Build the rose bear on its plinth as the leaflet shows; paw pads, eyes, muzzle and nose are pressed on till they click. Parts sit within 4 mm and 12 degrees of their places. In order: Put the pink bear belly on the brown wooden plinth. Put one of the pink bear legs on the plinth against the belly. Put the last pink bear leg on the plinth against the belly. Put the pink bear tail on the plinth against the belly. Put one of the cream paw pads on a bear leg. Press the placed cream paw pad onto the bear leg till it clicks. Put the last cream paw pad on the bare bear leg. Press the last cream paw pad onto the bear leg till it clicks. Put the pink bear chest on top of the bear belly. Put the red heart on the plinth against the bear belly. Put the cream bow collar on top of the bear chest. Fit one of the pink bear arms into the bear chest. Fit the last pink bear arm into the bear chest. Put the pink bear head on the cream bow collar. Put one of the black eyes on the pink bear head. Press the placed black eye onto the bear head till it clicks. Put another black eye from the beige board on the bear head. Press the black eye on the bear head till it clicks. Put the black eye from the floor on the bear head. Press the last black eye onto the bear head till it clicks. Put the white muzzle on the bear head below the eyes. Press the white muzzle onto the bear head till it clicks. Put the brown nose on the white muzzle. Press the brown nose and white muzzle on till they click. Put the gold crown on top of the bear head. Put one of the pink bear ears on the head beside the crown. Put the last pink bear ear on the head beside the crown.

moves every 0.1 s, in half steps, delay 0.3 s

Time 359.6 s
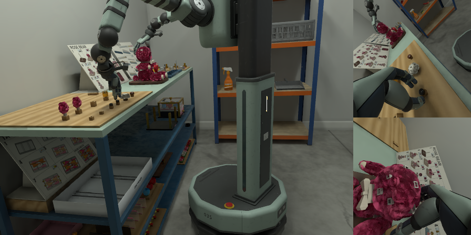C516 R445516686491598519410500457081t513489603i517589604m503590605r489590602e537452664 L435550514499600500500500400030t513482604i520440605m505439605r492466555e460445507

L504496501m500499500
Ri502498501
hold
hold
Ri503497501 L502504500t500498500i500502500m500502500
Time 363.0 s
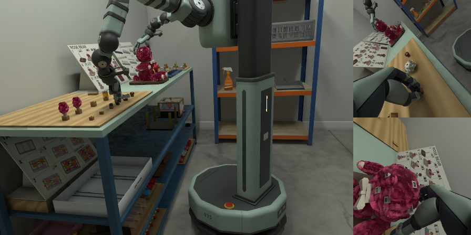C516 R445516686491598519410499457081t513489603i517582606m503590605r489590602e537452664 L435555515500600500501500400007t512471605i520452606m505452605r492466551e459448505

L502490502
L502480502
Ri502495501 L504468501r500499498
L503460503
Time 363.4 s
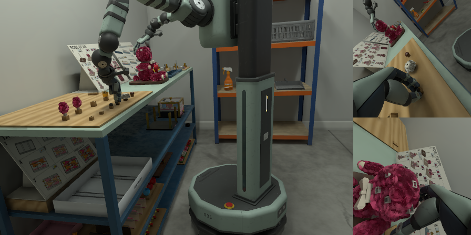C516 R445516686491598519410500457081t513489603i517581606m503590605r489590602e537452664 L435555515500600500501500400007t512471605i520451606m505453605r492466549e459448505

L499454515501500504500
L495450532504502507500
L492458559505502511500e497466544
L490468584503502516500
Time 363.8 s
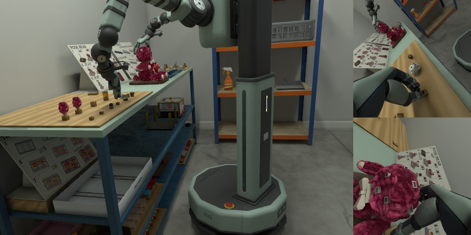C516 R445516686491598519410499457081t513489603i518580606m503590605r489590602e537452664 L435549515500600500501500400007t512471605i520451606m505453605r492465547e460444508

L488472593504502520500
L486472593504502520500
Ri501496501 L485474591504500520500
L485474589506500519500
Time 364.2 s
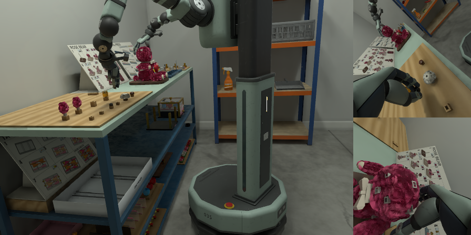C516 R445516686491598519410500457081t513489603i518580606m503590605r489590602e537452664 L432540528491600503500503400007t512471605i520451606m505453605r492464547e460435517

L485472589506502519500
Ri501497501 L485472589504502520500
L487474591504502520500
Ri501498500 L489476590504502520500
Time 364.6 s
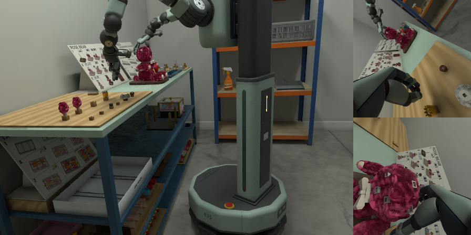C516 R445516686491598519410499457081t513489603i518580606m503590605r489590602e537452664 L427534548476597506499506400007t512471605i520451606m505453605r492464547e461429526

Ri501498500 L493474592506502519500
Ri501499500 L501474590507502521500
L517476586506500525500
L533478585506500527500
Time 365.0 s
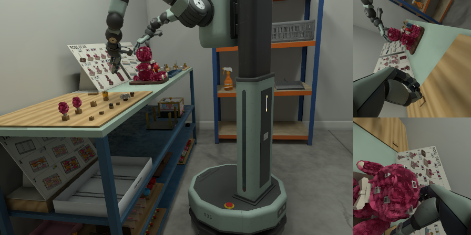C516 R445516686490598519410499457081t513489603i518581606m503590605r489590602e537452664 L423529569462592509496508400007t512471605i520451606m505453605r492464547e462425535

L545482584506502529500
L552486581507502531500
L556486578507502531500
Ri501497501 L558486577507500531500
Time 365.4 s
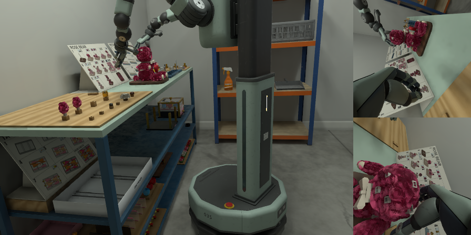C516 R445516686491598519410500457081t513489603i517582606m503590605r489590602e537452664 L425524589446583513493512401007t512471605i520451606m505453605r492464547e464422544

L558486579507500531500
Ri501496501 L557486582507502531500
Ri501497500 L556488580509502533500
L558490577509500533500
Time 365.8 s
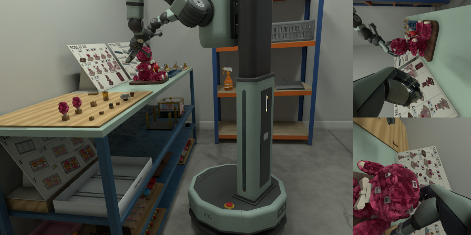C516 R445516686491598519410500457081t513489603i517582606m503590605r489590602e537452664 L436521607429568517489514402007t512471605i520451606m505453605r492464547e464425556

L556490578507500531500e487552542
Ri501497501 L552486579507502533500e480556531
Ri501496502 L550484579507500531500e494560546
L553486583505500532500e507562558
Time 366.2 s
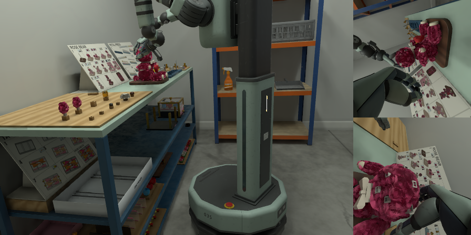C516 R445516686491598519410500457081t513489603i517581606m503590605r489590602e537452664 L447518625415548521485516402007t512471605i520451606m505453605r492464547e465432574

Ri502497500 L549488585503500532500e512564555
Ri502497500 L546490588497500531500t503487496i498510497r500499500e510570545
Ri502499500 L536496590490498531500m499505498e506578538
Ri502501499 L530502590488496529500t503485495i498511496e507582531
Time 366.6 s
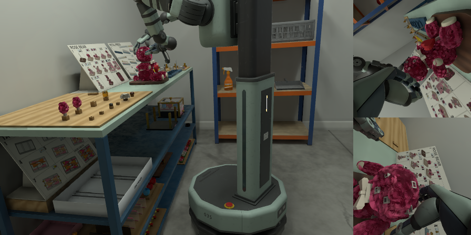C516 R444515686491598519410500457081t513489603i517582606m503590605r489590602e537451664 L458515644406525523481516403006t513471605i520451606m505453605r492464547e463445584

Ri502503499 L521504577491498523500e509568525
Ri502505498 L514502563493500514500e512548518
Ri502506498 L508500547e509530512
Ri502506498 L499500531498500502500e506518507
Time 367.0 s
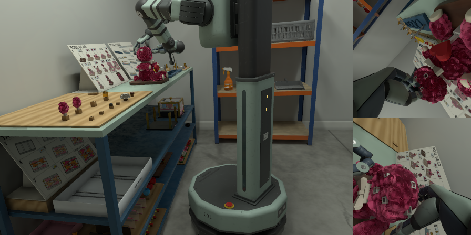C516 R444515686490598519410499457081t513489603i517581607m503590605r489590602e537451664 L465513664402504520481505402006t513471605i521452606m505453605r492464547e465461593

Ri502506498 L493500516e500508502
Ri502506498 L489498505500502500500e497502497
Ri502505498 L492496500
Ri501504498
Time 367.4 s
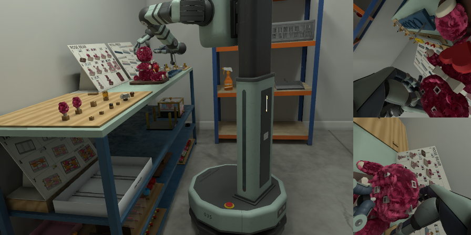C516 R445516686490598519410499457081t513489603i518585606m503590605r489590602e537451664 L466514675402498519481501402005t513471605i521452606m505453605r492464547e468469596

hold
hold
hold
hold
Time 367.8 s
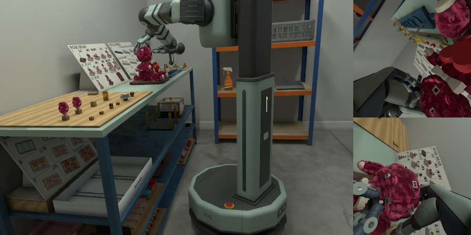C516 R445516686491598518410500456081t513489603i518589604m503590605r489590602e537451664 L465514676402498519481501402005t513471605i521452606m505454605r492464547e467469596

L499500496
hold
hold
Ri500502499
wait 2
L500496500500502498500
Ri501503499 L500494500499506494500
L498496498
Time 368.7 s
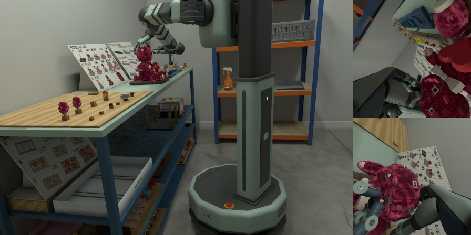C516 R445516686491598518410500456081t513489603i518589604m503590605r489590602e537451664 L464514676402498519481501402005t513471605i521452606m505454605r492464547e467468595

L496498499
L496498501
L496498499t502485495i497511496m500503499
Ri500499500 L496498499
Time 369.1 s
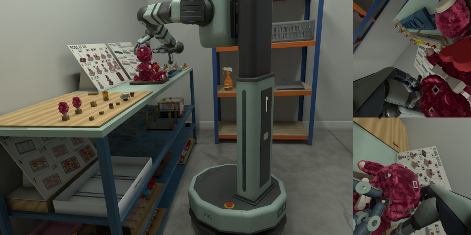C516 R445516686491598518410500456081t513489603i518590604m503590605r489590602e537451664 L464513676402501522478500402005t513471605i521452606m505454605r492464547e466468594

L496498499
Ri500498501
hold
hold
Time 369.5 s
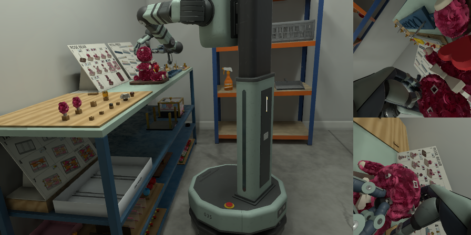C516 R445516686491598519410500456081t513489603i518591603m503590605r489590602e537451664 L463513676402501522478501402005t512471605i521452606m505453605r492464547e466468594

L498500498
L496500499
R505498497i499499501 L496498499
R508498498 L492498500
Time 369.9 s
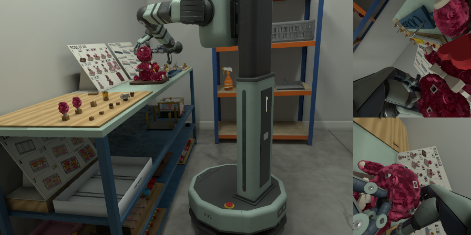C516 R445516686491598519410500456081t513489603i518590604m503590605r489590602e537451664 L462513677402501522478501402005t512471605i521452606m505453605r492464547e465468594

R508498498i500498501 L489498498
R508500498 L487498499t504485495i496512495m500505498
R508500498 L484498500
R507500496i502495502 L482498500
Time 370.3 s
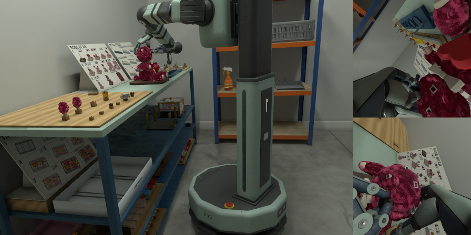C516 R446516686491598519410500456081t513489603i517590604m503590605r489590602e537451664 L462514677403501522478501403005t512470605i521452606m505453605r492464547e465468593

R507502496i502494503 L482498500
Ri503493503
Ri503491504
hold
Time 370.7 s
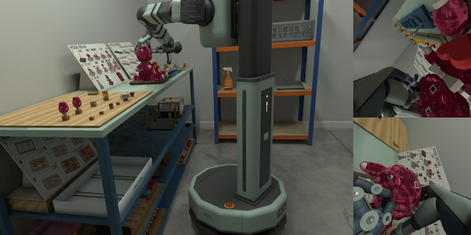C516 R446515686490598519410500457081t513489603i515593602m503590605r489590602e538450665 L462514677403501523477501403005t512470604i520452606m505453605r492464547e465468593

Ri504490504
hold
Ri505489504
R503502497 L489498498
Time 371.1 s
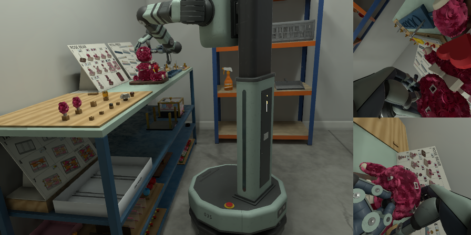C516 R446515686491598519410499457081t513490603i515592603m503590605r489590602e538450665 L461514677403501523477500403005t512470604i520451606m504452606r492464547e465468593

R500504500i505488504 L493496497
R500504498i505489504 L497496497
R502504498 L500498498
R503504497
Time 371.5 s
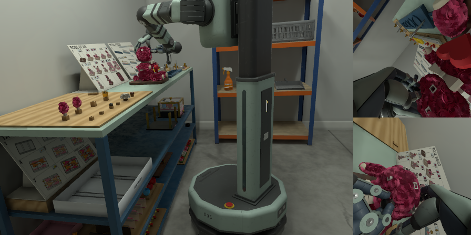C516 R446515686490598519410499457081t513490603i516591603m503590605r489590602e538450664 L461514677403501522478500403005t512470604i520451606m504452606r492464547e465468593

Ri502494502
Ri502496501
Ri501497501
Ri501498501 Lt503490497i499509497m500504498
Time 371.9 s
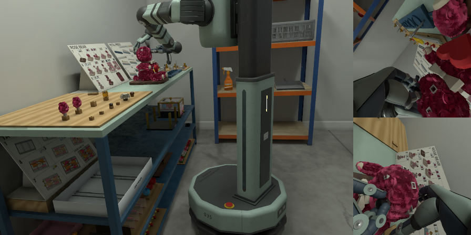C516 R444515686490598519410499457081t513490603i519585606m503590605r489590602e537451664 L462514677402501522478501402005t512470604i520452606m504453605r492464547e465468593

Ri501498501 Lt501496499i500503499m500501499
R505504497i501498501 Lt500501500i500499500m500499500
hold
Ri501499500 L500498498t500501500i499499500m500499500
Lt500501500m500499500
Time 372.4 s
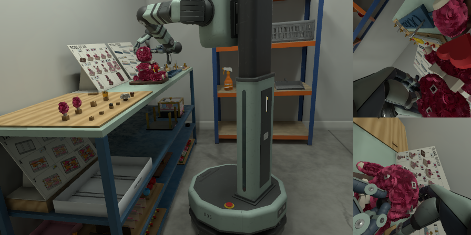C516 R445515686490598518410499457081t513489603i519586605m503590605r489590602e537451664 L462513677402501522478501402006t512471605i521452606m504453605r492464547e465468593

Ri501499500 Lt500503500i499497500m500497500
Ri501500500 Lt500506500i499494499m500494500r500501502
Lm501494500r500502505
Ri501501500 Lt501506500i500496499m501497500r500502505
